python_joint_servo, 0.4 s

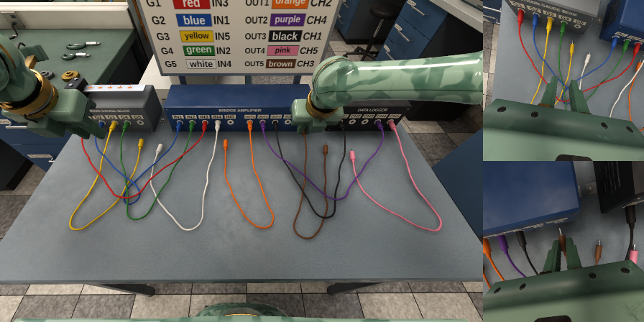R joints 105 35 -113 97 93 -73 88, 576 -177 53, 35 0 -94, 1 -100 0, 12. L joints 94 72 -80 125 108 -101 84, 465 319 153, 34 0 -94, 0 -100 0, 23. Torso joints 304. Base. Head 0 53. Camera 153 0 471, 60 0 -80, 0 -100 0
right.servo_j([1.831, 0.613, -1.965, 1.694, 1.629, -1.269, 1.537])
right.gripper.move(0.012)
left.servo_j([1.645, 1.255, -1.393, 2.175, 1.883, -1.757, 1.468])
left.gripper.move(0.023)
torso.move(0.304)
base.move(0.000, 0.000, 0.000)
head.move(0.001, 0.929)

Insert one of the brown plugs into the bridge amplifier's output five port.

right.servo_j([1.822, 0.601, -1.958, 1.660, 1.634, -1.263, 1.515])
right.gripper.move(0.000)
left.servo_j([1.645, 1.255, -1.393, 2.174, 1.882, -1.757, 1.468])
head.move(0.003, 0.929)
